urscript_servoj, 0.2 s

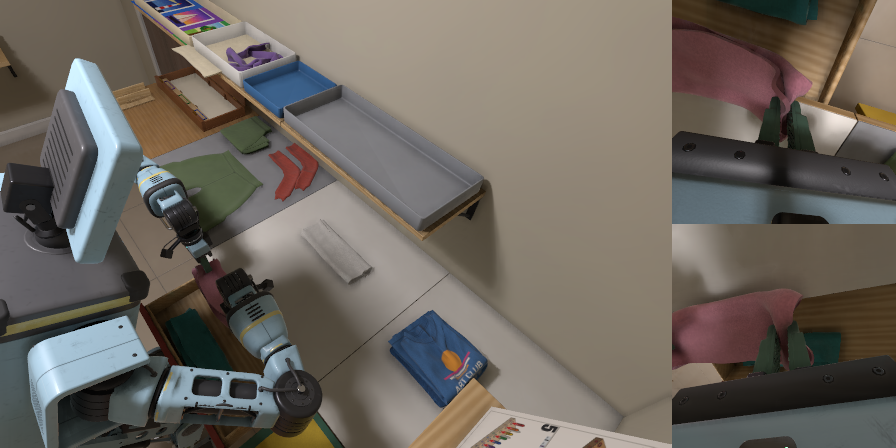R joints 92 43 -86 130 67 -79 -94, 359 -105 826, 3 21 -98, 1 -98 -21, 10. L joints 96 41 -91 129 68 -77 -91, 357 96 828, 3 -21 -98, 0 98 -21, 10. Torso joints 409. Base. Camera 201 -669 1831, 44 49 -75, 77 -64 3
servoj([1.6032, 0.7425, -1.5076, 2.2650, 1.1633, -1.3774, -1.6382]) # right
rq_move(231) # right
servoj([1.6789, 0.7096, -1.5861, 2.2583, 1.1825, -1.3399, -1.5833]) # left
rq_move(232) # left
set_torso([0.409])
set_base([0.000, 0.000, 0.0000])

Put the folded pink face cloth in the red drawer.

servoj([1.5797, 0.8057, -1.5162, 2.3317, 1.1502, -1.3689, -1.6307]) # right
rq_move(240) # right
servoj([1.6576, 0.6606, -1.5978, 2.2844, 1.1511, -1.3621, -1.5071]) # left
rq_move(243) # left
set_base([0.000, 0.000, -0.0001])
